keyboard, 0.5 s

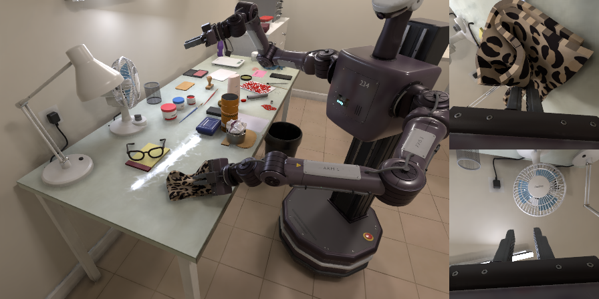R -147 276 1074, -94 34 0, 0 0 -100, 30. L -86 584 603, -79 50 35, 14 71 -69, 6. Camera 631, 0 60 80, 100 -1 0

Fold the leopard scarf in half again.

L> d10 r2 s9 q4 x1
